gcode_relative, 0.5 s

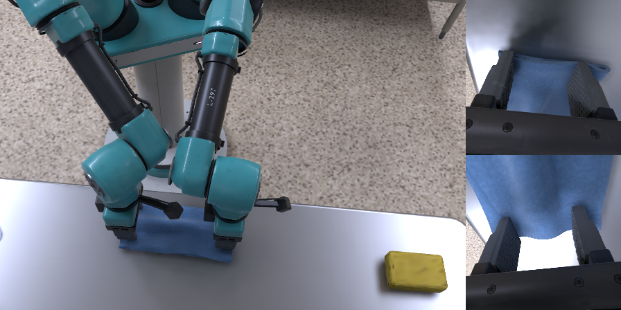R 697 -242 919, 3 2 -100, 91 -42 2, 56. L 780 -66 920, -1 -3 -100, 91 -42 1, 58. Camera 1102 -242 1795, -46 24 -85, 37 93 7

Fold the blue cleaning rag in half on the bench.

T1 G91 G1 X-3.9 Y1.4 Z0.7 A0.2 B0.0 C-0.1 S65.9
T2 G91 G1 X0.0 Y0.0 Z0.0 A0.0 B0.0 C0.0 S58.7
